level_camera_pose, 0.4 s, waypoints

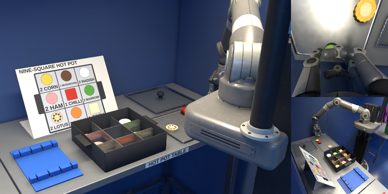R 393 681 1597, -1 100 1, -62 -1 78, 58, tips 0 -67 185, 30 -26 124, 0 14 189, -30 -26 125. Base. Camera 725, 1 38 92, 100 -3 0
R598670649499600501438499578058t500500500i500500500m500500500r500500500 B500500500

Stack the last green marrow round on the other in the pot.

R598672649499600501438499578053t500504501
